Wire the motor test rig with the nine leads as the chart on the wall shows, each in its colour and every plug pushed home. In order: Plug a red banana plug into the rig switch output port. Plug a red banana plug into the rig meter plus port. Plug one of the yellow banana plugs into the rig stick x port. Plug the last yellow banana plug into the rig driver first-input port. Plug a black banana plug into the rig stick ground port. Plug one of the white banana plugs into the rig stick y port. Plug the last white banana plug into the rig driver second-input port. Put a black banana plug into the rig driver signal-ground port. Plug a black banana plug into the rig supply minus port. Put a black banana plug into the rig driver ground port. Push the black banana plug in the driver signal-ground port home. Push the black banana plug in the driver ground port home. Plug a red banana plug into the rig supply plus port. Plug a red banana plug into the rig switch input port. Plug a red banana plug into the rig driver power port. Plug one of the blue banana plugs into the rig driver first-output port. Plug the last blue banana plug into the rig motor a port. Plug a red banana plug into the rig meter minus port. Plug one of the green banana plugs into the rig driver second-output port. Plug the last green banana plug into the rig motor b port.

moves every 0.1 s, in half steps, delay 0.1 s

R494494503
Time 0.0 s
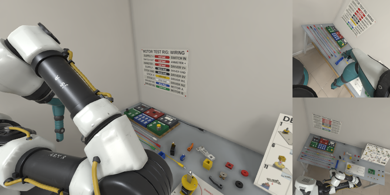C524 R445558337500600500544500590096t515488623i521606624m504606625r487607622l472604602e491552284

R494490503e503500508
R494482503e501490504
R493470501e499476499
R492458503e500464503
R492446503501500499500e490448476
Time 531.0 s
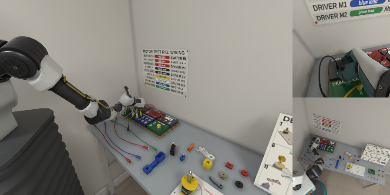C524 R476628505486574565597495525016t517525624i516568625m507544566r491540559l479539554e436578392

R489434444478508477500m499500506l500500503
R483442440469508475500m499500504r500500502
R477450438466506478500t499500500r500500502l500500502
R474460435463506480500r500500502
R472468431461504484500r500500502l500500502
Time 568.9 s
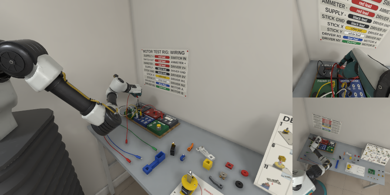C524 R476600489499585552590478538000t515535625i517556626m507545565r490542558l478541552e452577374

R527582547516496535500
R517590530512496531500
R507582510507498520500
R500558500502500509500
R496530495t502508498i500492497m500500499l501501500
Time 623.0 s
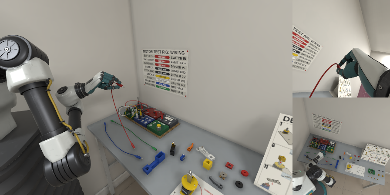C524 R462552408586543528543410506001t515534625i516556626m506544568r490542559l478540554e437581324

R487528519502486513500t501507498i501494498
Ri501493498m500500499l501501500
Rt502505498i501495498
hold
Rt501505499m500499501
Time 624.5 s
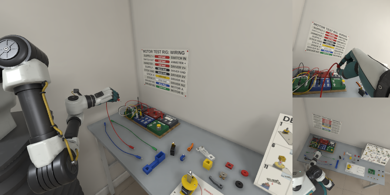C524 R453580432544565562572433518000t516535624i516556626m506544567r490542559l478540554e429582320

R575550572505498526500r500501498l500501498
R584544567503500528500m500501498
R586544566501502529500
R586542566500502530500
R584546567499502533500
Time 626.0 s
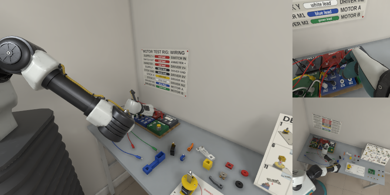C524 R491624464485575564597501522001t516535624i516556626m507545563r490543557l478542551e469567350

R497498500i501496499m500499502r500499502l501499501
Ri501495498m500499503l501499502
Rt500505499m500499503r500499503l501499503
hold
hold
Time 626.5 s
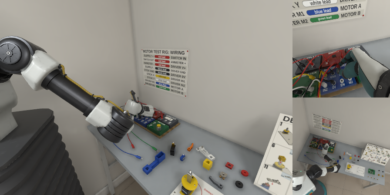C524 R491625464485575564597501522001t515534625i516556626m507544567r490542559l479540554e468567350

hold
hold
R500504500503502500500
R502512499504502502500
R502516499
R500510500
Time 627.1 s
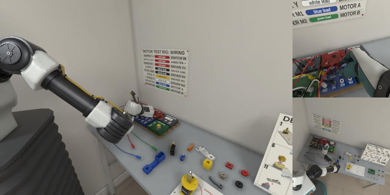C524 R491626464485575565598501522001t515534625i516556626m507544567r490541560l479540554e467568350

R497506500
R497504500
R497506500
R498506501
hold
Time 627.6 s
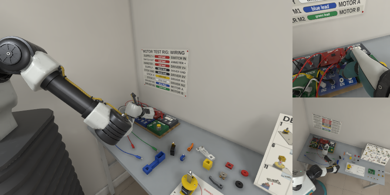C524 R492629464485574565598501521001t515534625i516556626m507544567r490541560l479540554e465570350

hold
hold
R500502500t501509497i501493498r500500499l500500499
R499504498t501510497i501491497m500501498r500501498l500501498
R499506498t501511496i501490496m500500497r500501497
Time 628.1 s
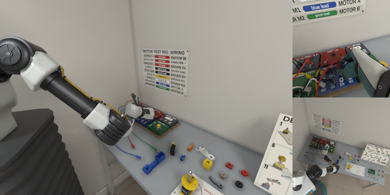C524 R492629464485574565598501522000t516535625i516556625m507544567r490541560l479540554e465570351

R499506498t501511497i502488496m500500497l500501498
R498508501t500511496m500500498r500501498
R498508501
R497510502m500501499l500500499
R498506501
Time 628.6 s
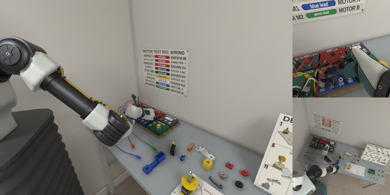C524 R492631463485574565598501522000t517536624i516555626m507544564r490543557l478542552e464571351

hold
hold
R498504501
Rt499513496i502487495
Rt500522491i504478489m500499501l501500501
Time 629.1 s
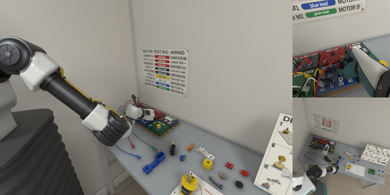C524 R492631463485574566598501522000t517536624i516555626m507545563r490543556l478542551e464571351

Rt501529487i506471485
R498506501m499500500l501500500
R497510500t501530486m500501499
R498512501t501528487i505475487
R495508506t505519492i504482491
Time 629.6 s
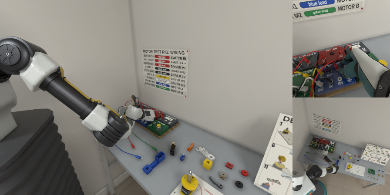C524 R492632462485574565598501521000t513542622i517548623m506545563r490543556l478541551e463572351

R494506505t503497503i499507503m500498509r500497508l500498507
R494508505t504499503i499507502m500498511r500497510l500498509
Rt503500502
R496508505t503504499i502491497r500500502l501500502
Rt502504498i502488497m500500499r500500498l501500498
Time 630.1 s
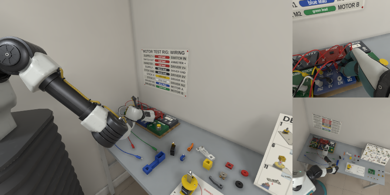C524 R492633462485574565598501521000t514544623i516556626m507543573r490540566l478539559e462573351

R498508507t502505498i502487496m500500497r500500497
Rt502504499i501490497r500500497l500500498
Rt501503499i500492497m500500498r500501498
R500498503
Ri501492497
Rt502505499i502491497
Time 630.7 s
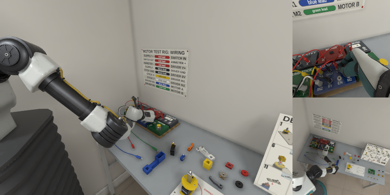C524 R492633462485574565598501522000t514543623i516553626m507543570r490541562l479539557e462572351

R494500502t502507498i501491497l500500499
Rt502508497i501490496m500500499
R495500504t503509497i502488496r500500499
Rt502506498i501491497
R497498502t502496500i500501499m500500502r500500502l501500501
Rt502487501i499511500m499500504r500500503l501499502
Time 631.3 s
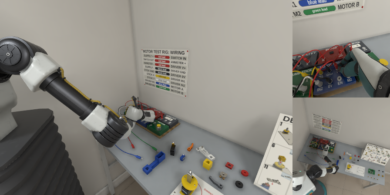C524 R492633462485574565598501521000t514543623i517552626m507543569r490541561l478539556e463572351

Rt501485501i498514500m499500504l500500504
R493492508499500498500t501485501i499512500m500500502r500500502l500500502
R491482514498500497500m500500501r500500502l500500501
R491482514t500497500
R493488508t500501500
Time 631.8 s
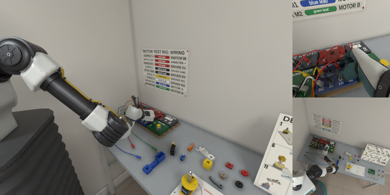C524 R492632464485575565598501521013t515526624i515566625m506543574r490541565l479539559e463572351

R497496502499500498500
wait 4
R497496500
hold
hold
hold
R499496498t500504500i500496500
R500494500498498501500
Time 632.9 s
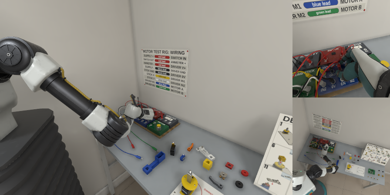C524 R491631464486575564598500522013t515527624i515567625m506543574r490541566l479539559e462573352

Ri500496500
Rt500503500i500496500
Rt500503500i500496500
Rt500503500i500496500
Rt500503500i501496500
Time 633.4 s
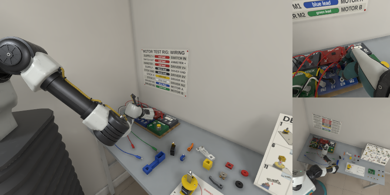C524 R491631464485576564597500522005t515532624i516561625m506543574r490541566l479539559e463572352

Rt500504500i501496500
R499498498t500499500i500499500
R500498497t501511497i501489496m500500499r500500499l500500499
R499502498t502522491i503478490m500500497r500500497l501500498
R499506498t503530486i505472485l501500497
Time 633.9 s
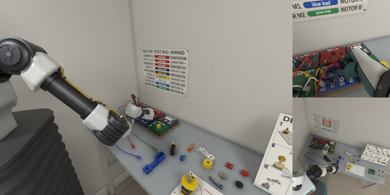C524 R491631464485576564597500522000t515535624i516556625m506543573r490541565l479539559e463572352

R497508500m500500497r500500497
R499512498i500472485m500500497r500500497l501500497
R499518498t504527488m500500497r500500497
R500520497t505527488m500500497r500500497l500500498
R499522498m500500497r500500497l500500498
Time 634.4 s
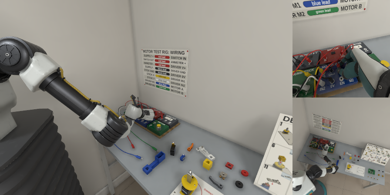C524 R491632464485575564597500523000t516537623i516556625m506544568r490540560l480539555e462572352

R499522498
R498520501t500528487i506474486m500500497r500501498l500501498
hold
hold
R498502501t499521492i504480491m500501499
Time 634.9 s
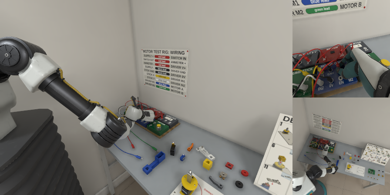C524 R491634463485575564597500523000t519536623i516555624m506544565r491541557l479540552e461573352

R499496498t499507498i501493498m500501500
R497494500t500499500i500501500m500500501
R498492497t500497500i499503500
R499478486499498496500t500496500i499505500
R501460472497494490500t498489500i499513500m500499503r500498503l500499503
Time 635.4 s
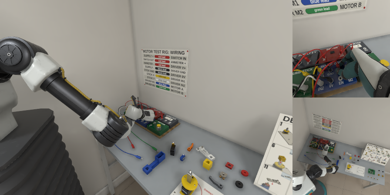C524 R492632463485576563597500523003t519533624i516558625m506544565r491541557l479540552e464571350

R501452457489492481500t497491500i499511500m500499505r500499506
R496456451482490476500m500500504l500501504
R491468447477490472500m500501504l500500504
R488478447476488471500t499500500m500501503r500500502
R487484448473488470500m500500502r500500502l500499503
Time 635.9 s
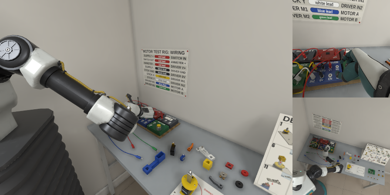C524 R492624451495585553594487530018t516524624i515569625m506544571r491540563l479539557e473561344

R485490446473488470500m500500502
R484494445473488473500m500500502r499500502
R483496443471488474500
R483498443471488477500
R482500441471488477500
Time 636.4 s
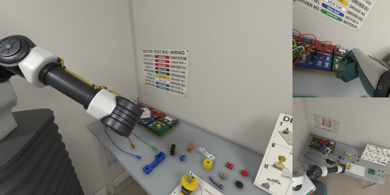C524 R489623437512594532586474544017t516524624i515569625m506544574r490540566l478539559e477553338

R482502441471486477500
R481502440469486478500
R481502440467486479500
R481502440469486481500
R481504437469484481500
